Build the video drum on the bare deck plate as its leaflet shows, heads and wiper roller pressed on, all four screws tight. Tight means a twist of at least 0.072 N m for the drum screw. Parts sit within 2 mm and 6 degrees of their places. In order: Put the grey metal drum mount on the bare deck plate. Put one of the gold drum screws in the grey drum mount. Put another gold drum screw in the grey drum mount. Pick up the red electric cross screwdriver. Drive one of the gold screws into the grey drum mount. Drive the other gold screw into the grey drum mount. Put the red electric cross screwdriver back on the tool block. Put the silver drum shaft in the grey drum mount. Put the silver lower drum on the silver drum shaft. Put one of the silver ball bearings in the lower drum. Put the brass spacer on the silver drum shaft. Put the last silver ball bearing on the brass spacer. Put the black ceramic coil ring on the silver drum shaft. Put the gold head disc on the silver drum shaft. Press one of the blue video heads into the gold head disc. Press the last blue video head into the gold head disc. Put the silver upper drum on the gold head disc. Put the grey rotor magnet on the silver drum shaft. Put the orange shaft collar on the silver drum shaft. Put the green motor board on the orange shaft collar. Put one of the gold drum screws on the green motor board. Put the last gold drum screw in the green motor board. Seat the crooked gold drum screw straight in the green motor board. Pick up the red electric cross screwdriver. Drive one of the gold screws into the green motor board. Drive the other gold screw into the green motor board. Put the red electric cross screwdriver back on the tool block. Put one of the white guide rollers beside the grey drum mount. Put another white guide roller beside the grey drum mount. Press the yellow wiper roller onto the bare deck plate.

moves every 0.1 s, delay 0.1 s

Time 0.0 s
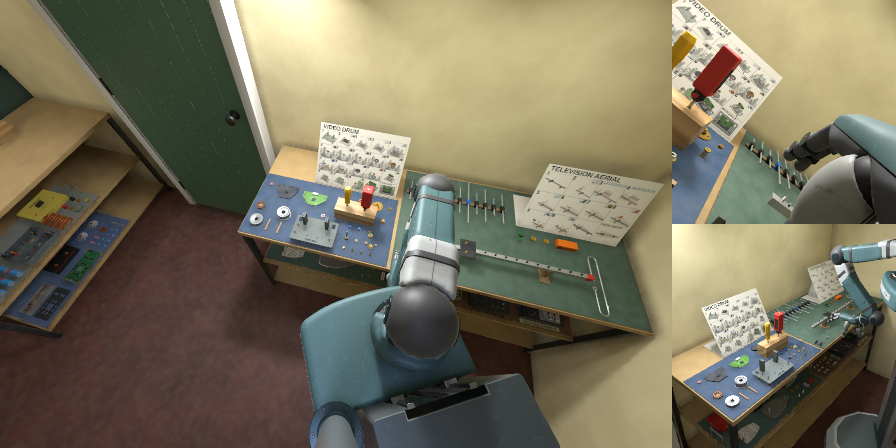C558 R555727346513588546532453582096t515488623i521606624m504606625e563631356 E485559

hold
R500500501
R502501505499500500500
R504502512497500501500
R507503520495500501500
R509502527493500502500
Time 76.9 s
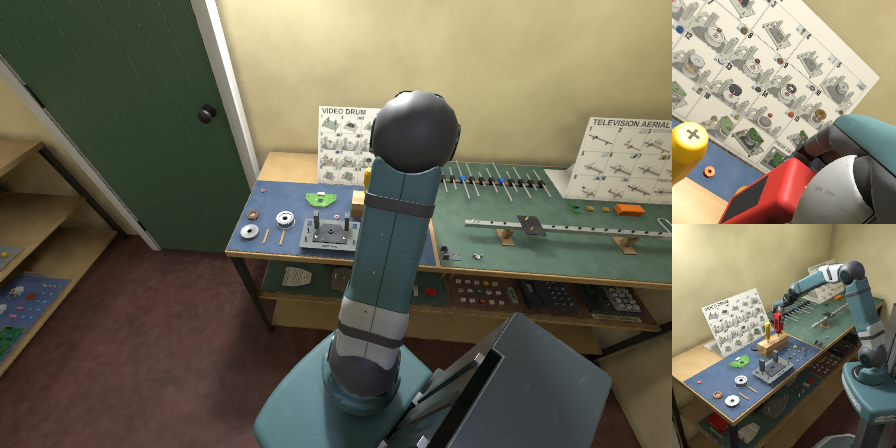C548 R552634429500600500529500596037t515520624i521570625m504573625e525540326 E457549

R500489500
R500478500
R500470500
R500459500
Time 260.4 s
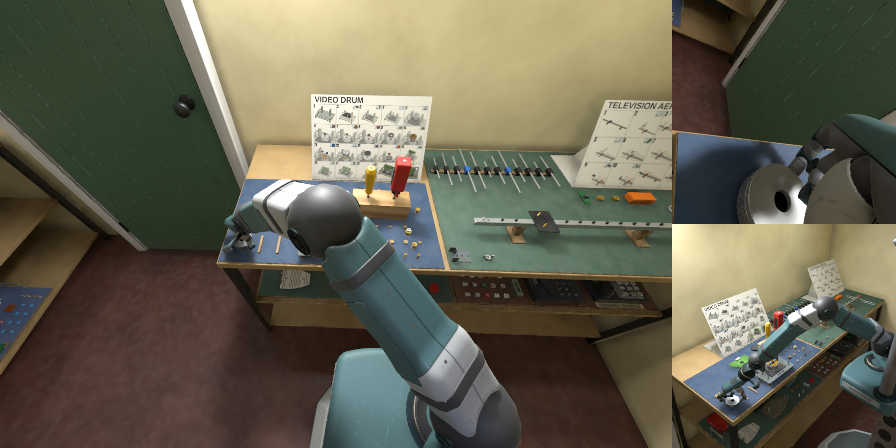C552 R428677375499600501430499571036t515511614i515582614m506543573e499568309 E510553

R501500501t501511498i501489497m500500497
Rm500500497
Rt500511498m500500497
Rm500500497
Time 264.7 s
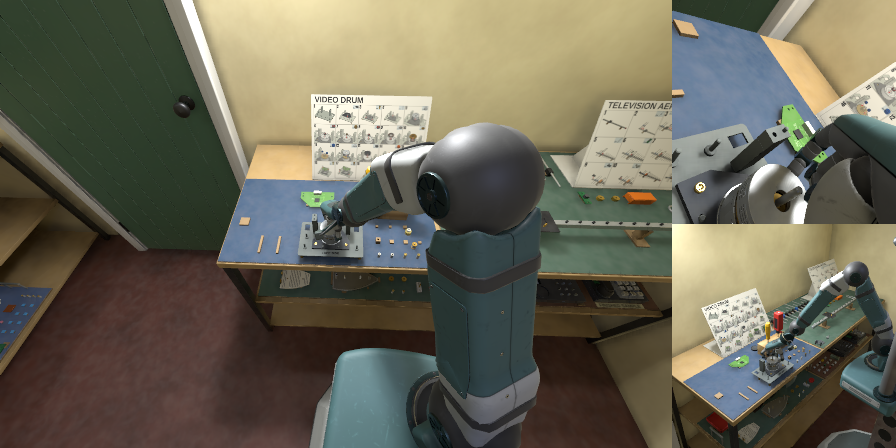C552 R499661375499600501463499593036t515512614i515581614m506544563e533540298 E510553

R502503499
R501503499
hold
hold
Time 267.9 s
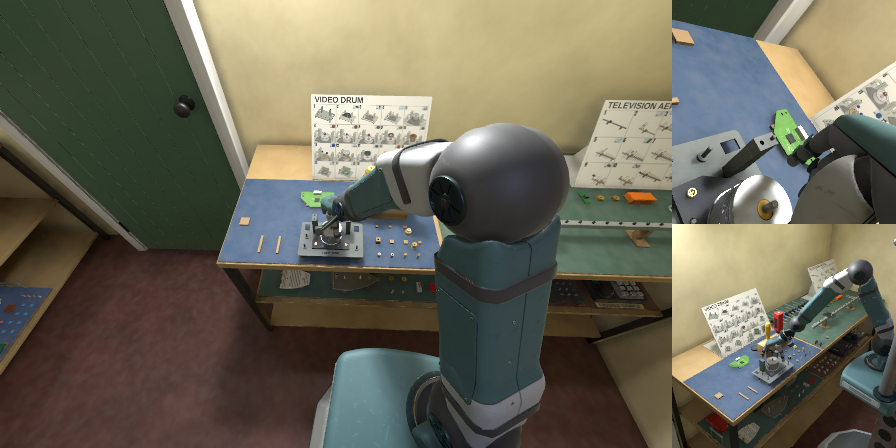C552 R499657374500600501463499593070t515489623i515605624m506544574e535538295 E510553

Ri500501500
hold
hold
hold
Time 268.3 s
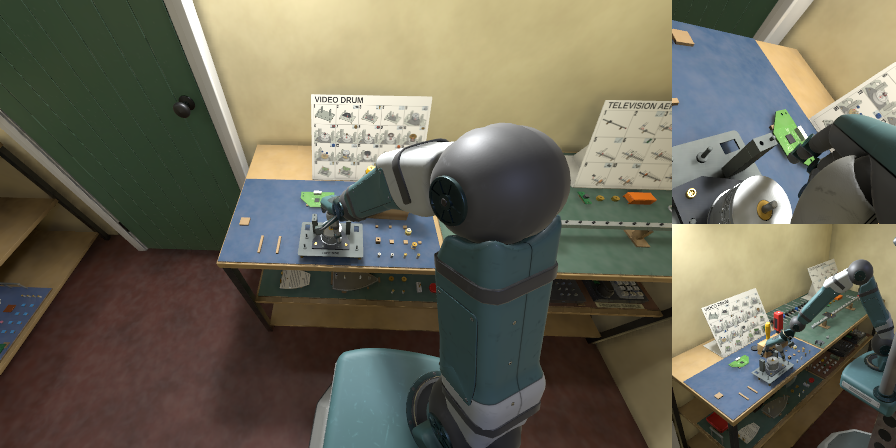C552 R499656374500600501463499593072t515488623i515606624m506544574e535538294 E510553

hold
R500491502t500506502i500497501
R501482506499500499500t500518502i500488502
R502480513498501499500
R502485520497501498500t500512500i500487500
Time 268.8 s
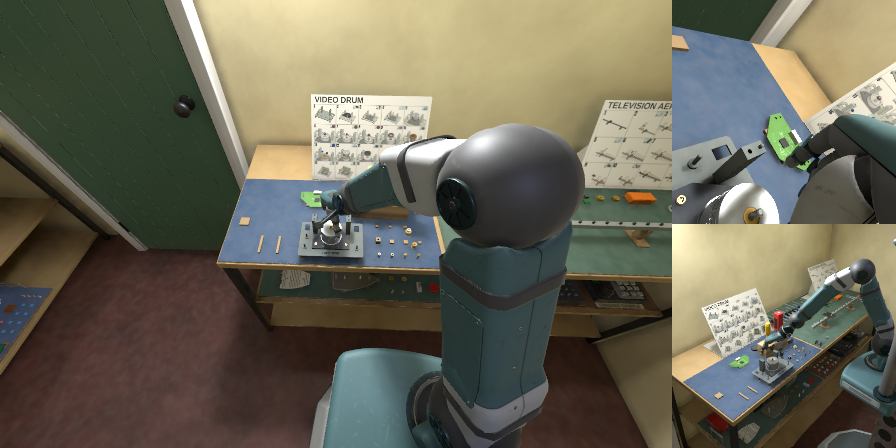C552 R499650377500600500464500593052t515502625i516595626m506544574e536537293 E510553

R502491525497501497500t500510500i500490500
R503496527496501497500t500512500i500489500
R503499527497500497500t500512500i500488500
R503502527497500497500t500510500i500489500
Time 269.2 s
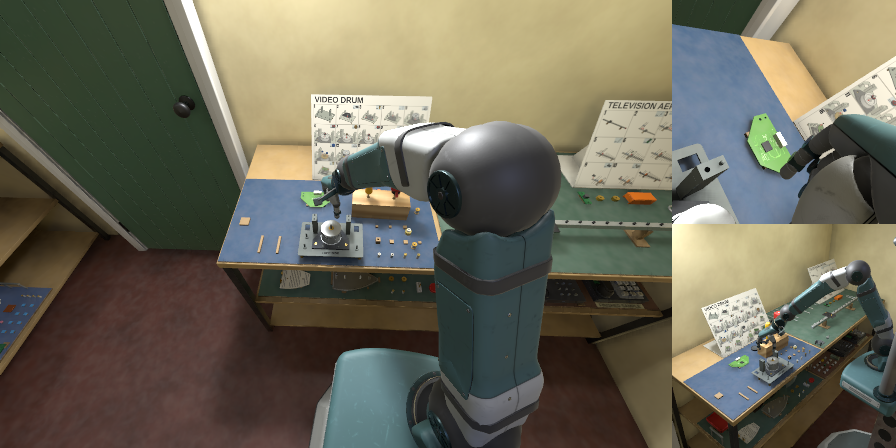C552 R501648388504600494464507593032t515515625i516581626m506544574e535540299 E510553

R503504527497500498500t500509500i500488500
R503506527497500498500t500508500i500488500
R503507526497500498500t500510500i500487500
R502507526497500498500t500511500i500487500
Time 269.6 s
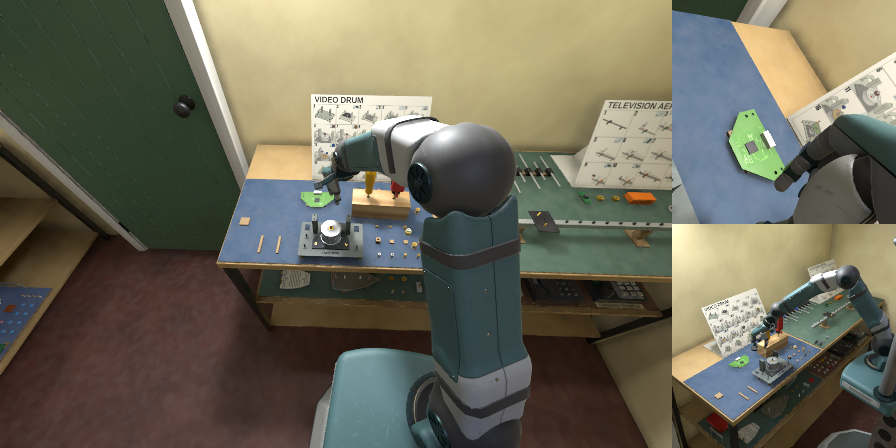C552 R502650399508599489465513593014t515526625i516566626m506544574e534547309 E510553

R502507526497499498500t500510500i500493500
R503508526497499497500t500505499i500495499
R503509526497498497500t500502499i501496499
R503510525497498498500t500502500i500499500
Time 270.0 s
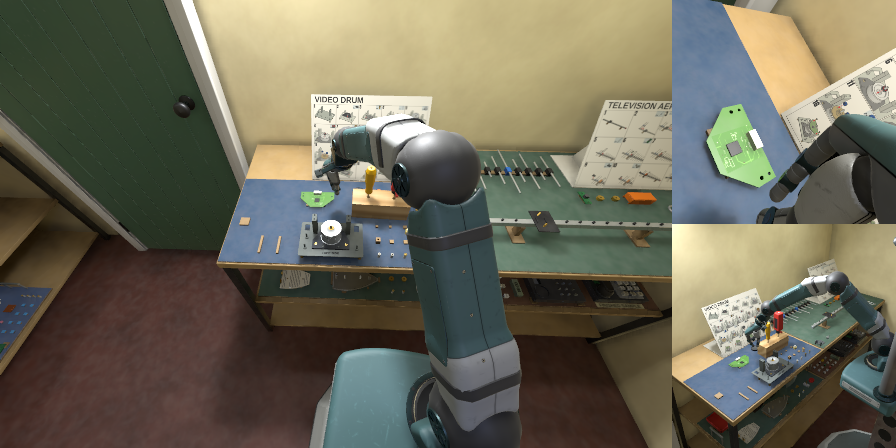C552 R503654410512598484464520591001t515535624i516557625m506544574e532556318 E510553

R502510525497498498500
R502510525497498498500
R503511526498498498500
R503511525498498498500
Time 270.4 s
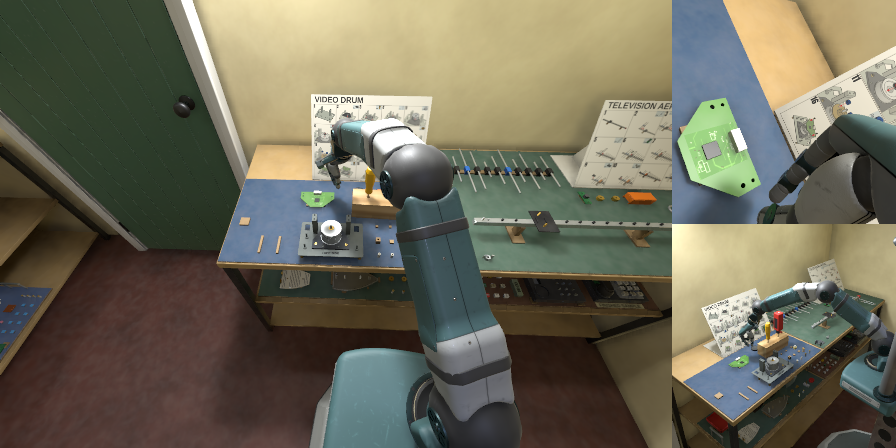C552 R504658421516597480462525589000t515536625i516558626m506544574e531568328 E510553

R502511525497497498500
R502511524497497498500
R502510519498497498500
R501506513
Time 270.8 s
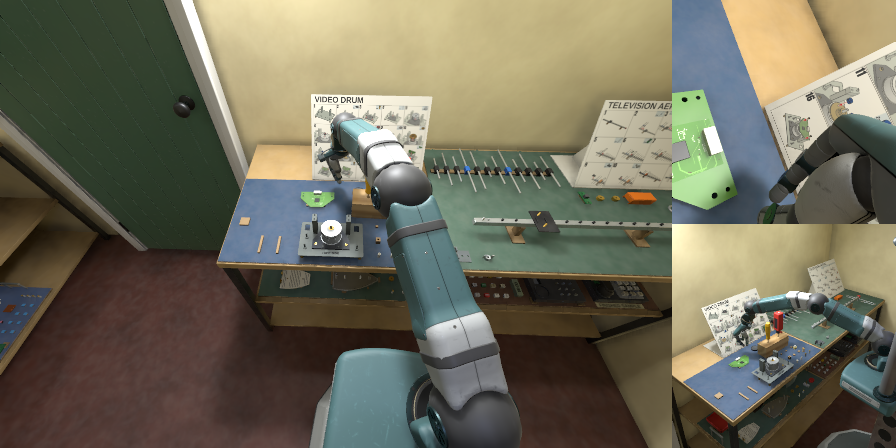C552 R505663430520595476460531586000t515536625i516558626m506544574e530585335 E510553

R501503507500499499500
hold
hold
hold
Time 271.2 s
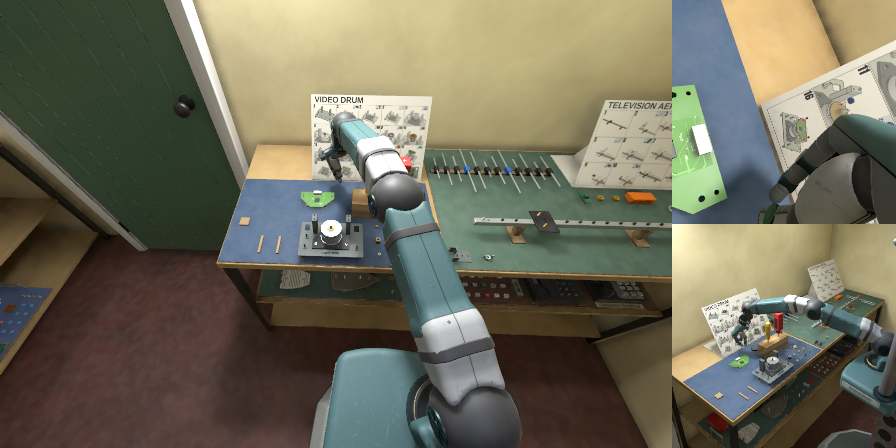C552 R505664432521595476459531586000t515536625i516558626m506544574e530589337 E510553

R506502499499500500500
R512506498498500499500
R518508497497500499500
R521509497497500498500
